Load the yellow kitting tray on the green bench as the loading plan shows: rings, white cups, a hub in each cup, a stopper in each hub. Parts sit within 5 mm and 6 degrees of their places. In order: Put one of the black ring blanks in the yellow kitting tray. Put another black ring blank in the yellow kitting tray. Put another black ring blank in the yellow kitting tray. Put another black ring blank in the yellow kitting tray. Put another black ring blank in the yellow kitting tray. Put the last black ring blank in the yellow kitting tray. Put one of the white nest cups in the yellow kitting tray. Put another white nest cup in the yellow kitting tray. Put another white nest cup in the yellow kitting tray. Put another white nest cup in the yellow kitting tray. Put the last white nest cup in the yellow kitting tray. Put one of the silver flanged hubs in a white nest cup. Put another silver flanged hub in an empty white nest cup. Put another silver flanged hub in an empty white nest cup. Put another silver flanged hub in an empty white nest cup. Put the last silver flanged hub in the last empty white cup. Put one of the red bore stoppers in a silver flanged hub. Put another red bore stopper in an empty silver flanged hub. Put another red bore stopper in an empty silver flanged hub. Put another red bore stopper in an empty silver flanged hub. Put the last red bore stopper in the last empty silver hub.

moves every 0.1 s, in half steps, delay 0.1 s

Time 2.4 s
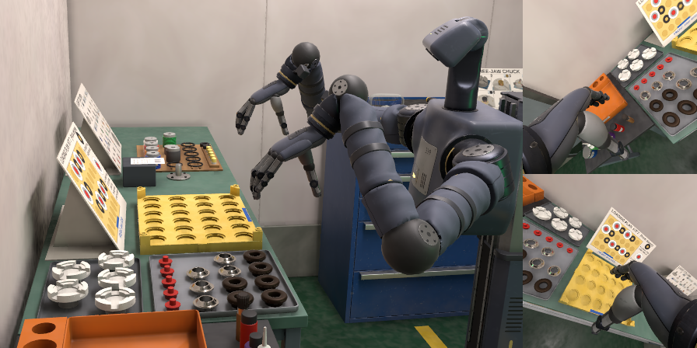C517 R505600687500600500400500493096t515488623i521606624m504606625r487607622l472604602e550601749 L517603566500600500600500507096t515512623i521394624m504394625r487393622l472396602e566608513

hold
R500496500 L500496500
R500486500e500486500 L500486500e500486500
R500474500e502472501 L500474500e500472500
R502462501e500462500 L502462501e500462500
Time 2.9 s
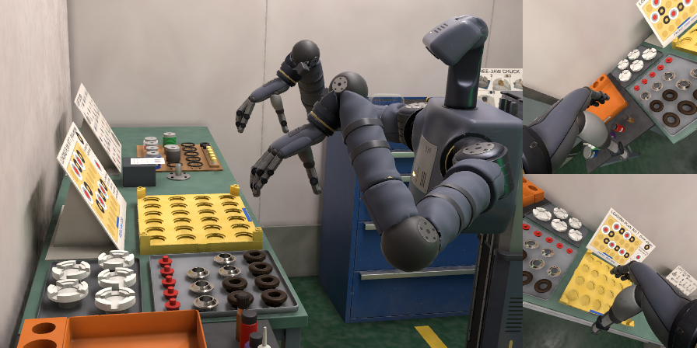C517 R505598687500600500400500493096t515488623i521606624m504606625r487607622l472604602e550600749 L516601566500600500600500507096t515512623i521394624m504394625r487393622l472396602e566607513

R502452501e497458497 L502452501e497456503
R500448500e497454497 L500448500e495454502
R500456500e498458499 L500456500e497458501
R500464500e500464500 L500464500e500464500
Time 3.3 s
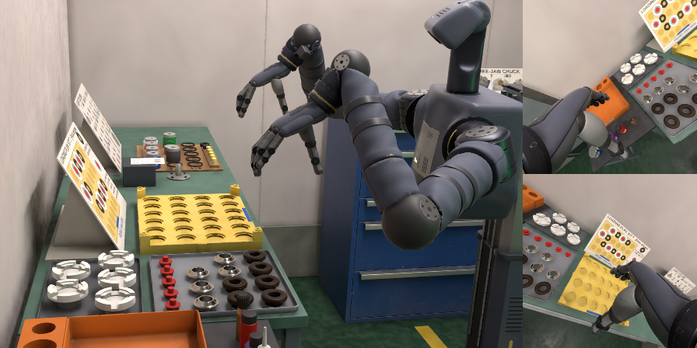C517 R505588687500600500400500494096t515488623i521606624m504606625r487607622l472604602e549591749 L517590566500600500600500507096t515512623i521394624m504394625r487393622l472396602e565597514

R500462500e500462500 L500462500e500462500
R500462500e500462500 L500464500e503462499
R500460500e500460500 L501460498e502460501
R501456498e500456500 L501456498e500456500
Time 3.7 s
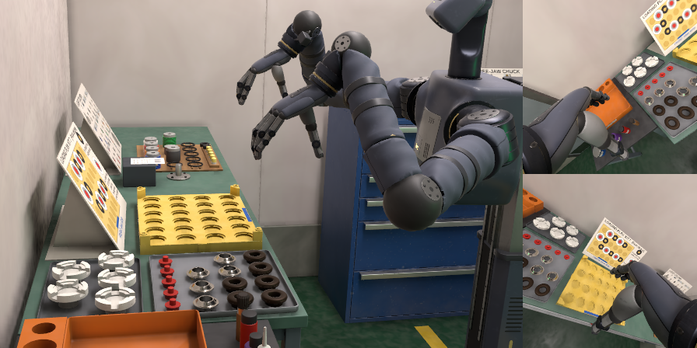C517 R505579687500600500400500493096t515488623i521606624m504606625r487607622l472604602e549582749 L516582566500600500600500507096t515512623i521394624m504394625r487393622l472396602e565589514

R501460498e502460501 L500460500e500460500
R500460500e502460501 L500460500e500460500
R500458500e502458501 L502458501e500458500
R500458500e500458500 L502456501e500456500
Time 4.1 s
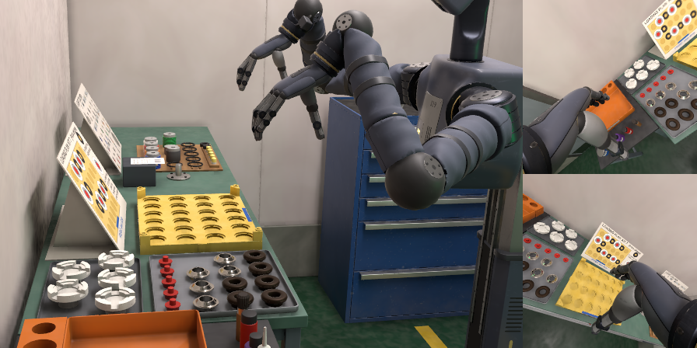C517 R505570687500600500400500493096t515488623i521606624m504606625r487607622l472604602e549573748 L516573566500600500600500507096t515512623i521394624m504394625r487393622l472396602e565580514

R502462501e502460501 L500462500e503460499
R502472501e505466504 L500472500e506466496
R500486500e505480504 L500486500e506480496
hold
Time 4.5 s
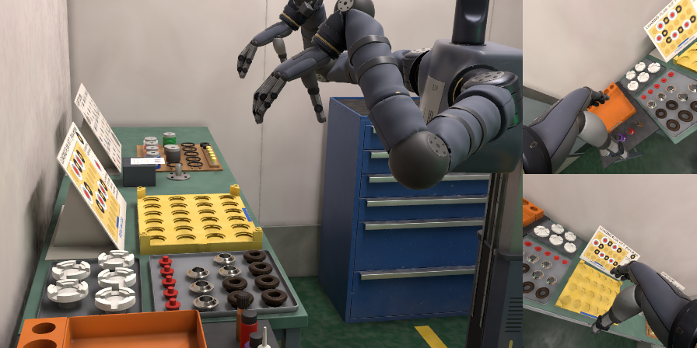C517 R505563687500600500400500493096t515488623i521606624m504606625r487607622l472604602e550564749 L517565566500600500600500507096t515512623i521394624m504394625r487393622l472396602e566571513

hold
hold
hold
hold
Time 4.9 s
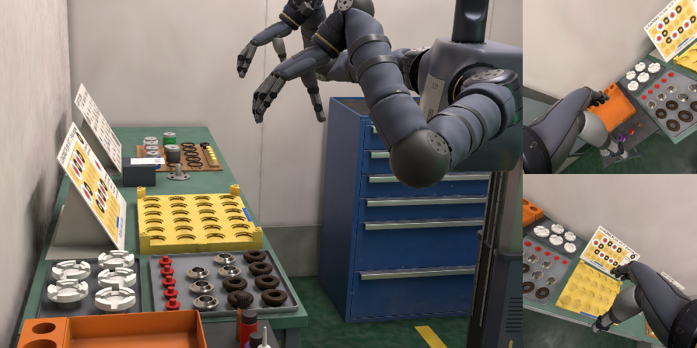C517 R505563687500600500400500493096t515488623i521606624m504606625r487607622l472604602e550564749 L516565566500600500600500507096t515512623i521394624m504394625r487393622l472396602e566571513

B501500504
B504500513
B509500526
B513500539
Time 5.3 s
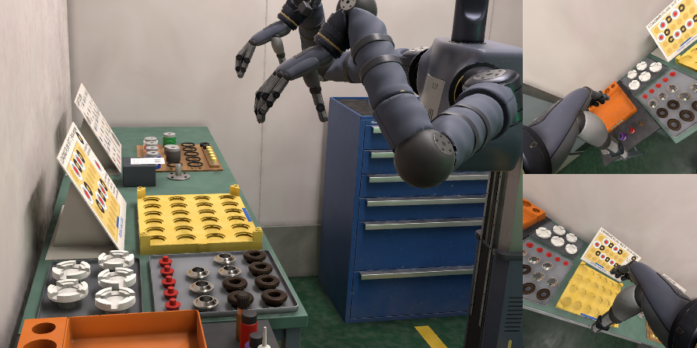C517 R503563684500600500400500491096t515488623i521606624m504606625r487607622l472604602e548564748 L518565563500600500600500509096t515512623i521394624m504394625r487393622l472396602e568570512

R494502493 L496502494 B517501551
L499502493 B520501560
B522501566
R501498498 L503500499 B523502571
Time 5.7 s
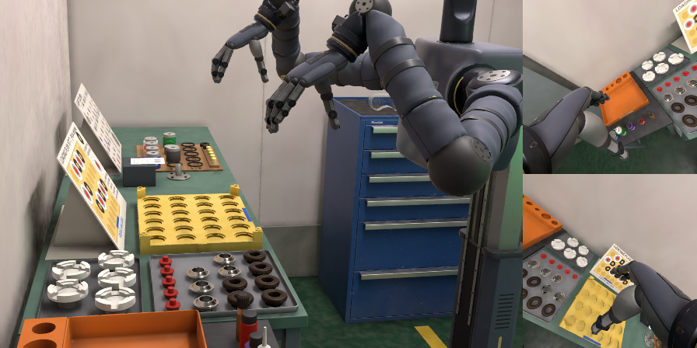C517 R488563661500600500403500475096t515488623i521606624m504606625r487607622l472604602e525564734 L523565544500600500597500525096t515512623i521394624m504394625r487393622l472396602e580570503

B525502575
B525502574
B524502571
B523502568
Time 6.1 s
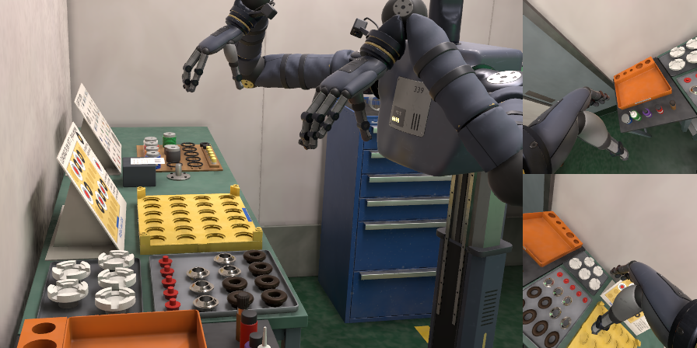C517 R476563627500600500411500454096t515488623i521606624m504606625r487607622l472604602e495564706 L536565521500600500589500547096t515512623i521394624m504394625r487393622l472396602e600570494

B521501561
B518501552
B514501543
B510501532
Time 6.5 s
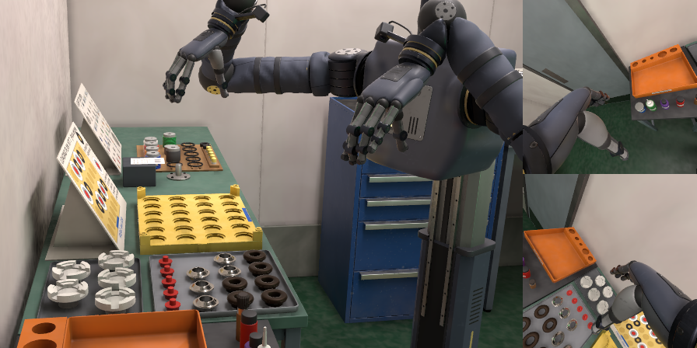C517 R471563598500600500421500439096t515488623i521606624m504606625r487607622l472604602e475564678 L549566504500600500579500561096t515512623i521394624m504394625r487393622l472396602e618571489

R502498505 L500498504 B506500519
hold
R500498506 L498498504
L498498504
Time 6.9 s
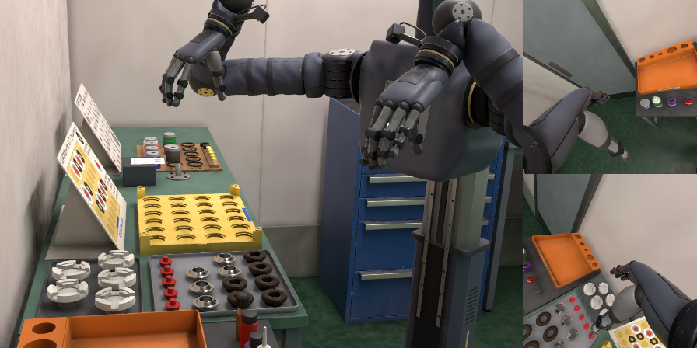C517 R471563591500600500424500435096t515488623i521606624m504606625r487607622l472604602e470564667 L553566501500600501576500565096t515512623i521394624m504394625r487393622l472396602e625571489

hold
hold
hold
hold
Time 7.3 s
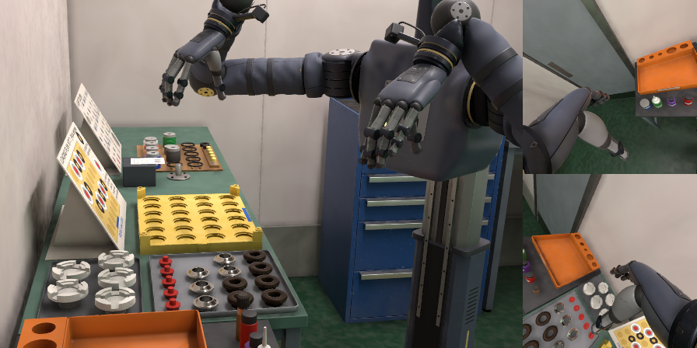C517 R471563591500600500424500435096t515488623i521606624m504606625r487607622l472604602e470564668 L553565501500600500576500565096t515512623i521394624m504394625r487393622l472396602e624570489

Ri501500500r500487501l500497502
Ri502500500m501500500r500460494l502476507
Ri502500500m502500500r502440468l506444494
Rr503451451l507440465
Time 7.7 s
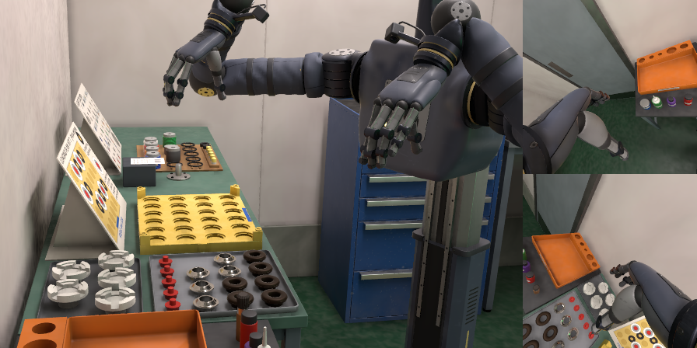C517 R471563591500600500424500435096t515488623i523605624m505606625r487576619l473587609e470564668 L553565501500600500576500565096t515512623i521394624m504394625r487393622l472396602e624570489

Rr503478455l504464454
Rl501493468
Rl500501487
Rt500501501i500497501m500498500r500500497l501501495
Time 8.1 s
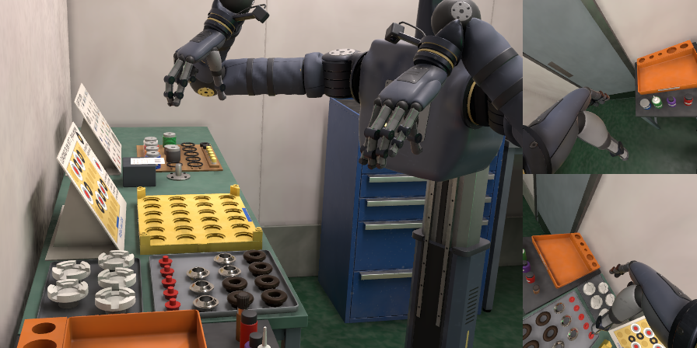C517 R471563591500600500424500435096t515488623i523606624m506606625r490540568l478539563e470564668 L553565501500600500576500565096t515512623i521394624m504394625r487393622l472396602e624570489

R504512500t500510501i500487501m500490500e501500513
R507530499t500512501i500486501m500488500e504496528
R513554499t500515501i501489500m500488500e507498542
R519576501t500506500i501497500m500490500e510508545
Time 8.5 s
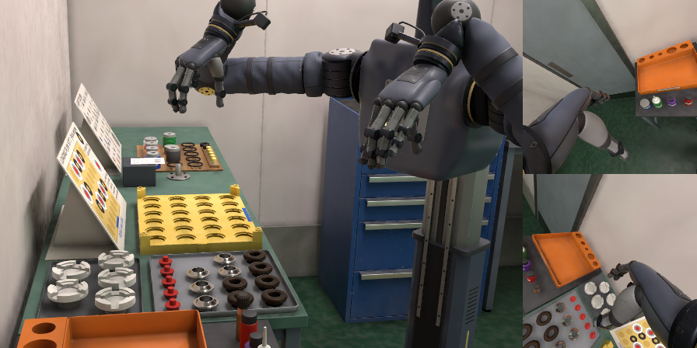C517 R472567591500600500424500435080t515499624i523592626m506596625r490540566l479539560e470563670 L553565501500600500576500565096t515512623i521394624m504394625r487393622l472396602e624570489

R522592500500498500500t500506500i500496500m500495500
R524600499t500502500i499500500m501500500
R525606497t500507500i500497500m500499500r500500499l500500499
R525606497500498500500t500501500i500501500m500499500r499500500
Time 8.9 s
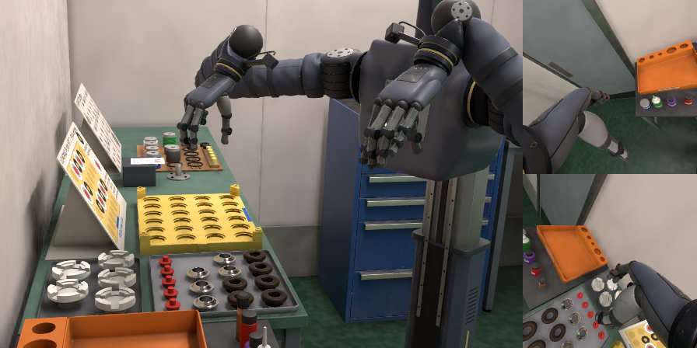C517 R477588591500600501425500434069t515505624i523589626m506590625r490540566l479539560e473568678 L553565501500600500576500565096t515512623i521394624m504394625r487393622l472396602e624570489

R527604498t500505500i500498500m500496500r500500499
R526604500t500499500m500498500r500500501
R524604499498498499500
R524604499
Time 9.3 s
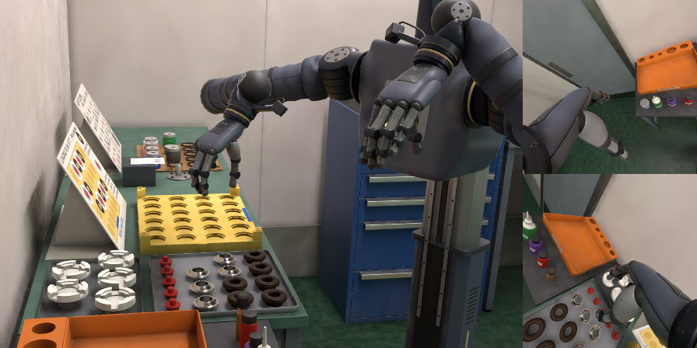C517 R482611590500600500425500433063t515509624i523587626m506587625r490540566l479539559e476578682 L553565501500600500576500565096t515512623i521394624m504394625r487393622l472396602e624570489

R524606499
R525606497t500499500
R525604497500498500500
R524604499
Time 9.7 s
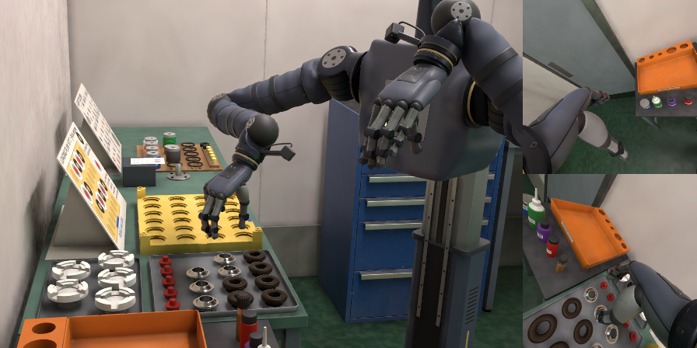C517 R488635590500600500426500433065t515507624i523587626m506587625r490540566l479539559e480588684 L553565501500600500576500565096t515512623i521394624m504394625r487393622l472396602e624570489

R524602499
R522596500
R518580499499498502500e517532496
R513562499e511522494
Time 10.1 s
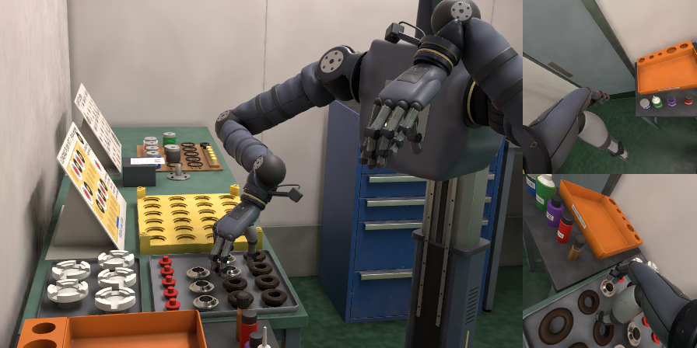C517 R493657590500600500427501432065t515507624i523587626m506587625r490540566l479539559e485598684 L553565501500600500576500565096t515512623i521394624m504394625r487393622l472396602e624570489

R509538499
hold
hold
hold
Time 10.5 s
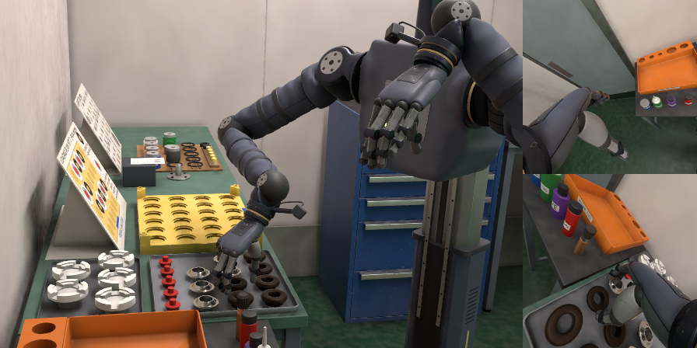C517 R494663589500600500427500432065t515507624i523587626m506587625r490540566l479539559e487602683 L553565501500600500576500565096t515512623i521394624m504394625r487393622l472396602e624570489

hold
hold
R498498499
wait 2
R506506502
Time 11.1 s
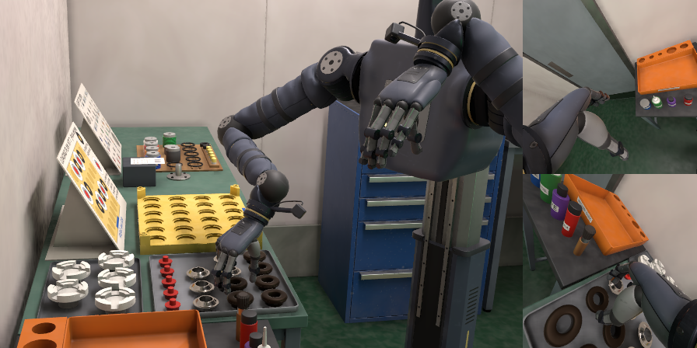C517 R494663589500600500427500432065t515507624i523587626m506587625r490540566l479539559e487601683 L553565501500600500576500565096t515512623i521394624m504394625r487393622l472396602e624570489

R509514504
R507520503
R504524502
R500528500
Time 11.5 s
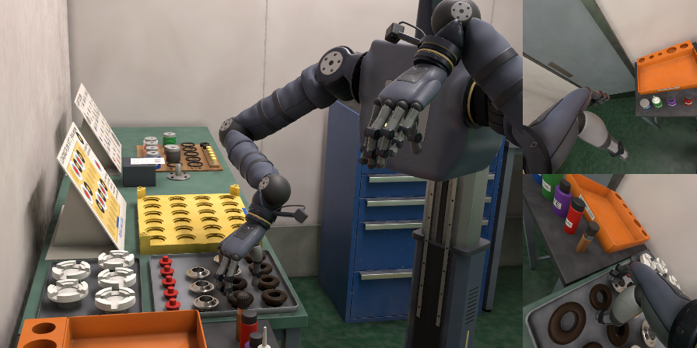C517 R495666590500600500427500432065t515507624i523587626m506587625r490540566l479539559e488603683 L553565501500600500576500565096t515512623i521394624m504394625r487393622l472396602e624570489

R500528500t500504500i500497500m500496500
R500518500t500512500i500489500m500488500
R502508501i500489500
Rt500501500i500501500m500500499
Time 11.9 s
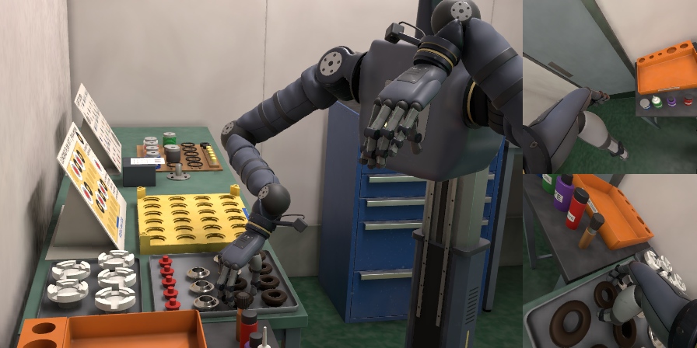C517 R495671590500600500427500432054t515512625i524581626m506581626r490540566l479539559e489605683 L553565501500600500576500565096t515512623i521394624m504394625r487393622l472396602e624570489

Rt500506500i500501500m500500499r500500498l500500499
Rt501512499i500498500m500497499r500500497l500500497
Rt501513498i499495499m500494499r500500497l501500497
Rt501514498i499492499m500491499r500500497
